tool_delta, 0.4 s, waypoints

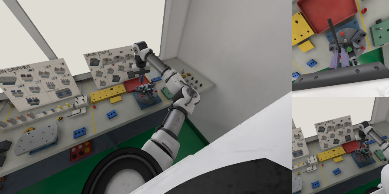R -30 450 559, 0 100 0, 97 0 22, 7. Base. Head -26 49. Camera 1474, 0 75 66, 100 0 0

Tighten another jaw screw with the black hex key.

R501509500500500464493 B500500500
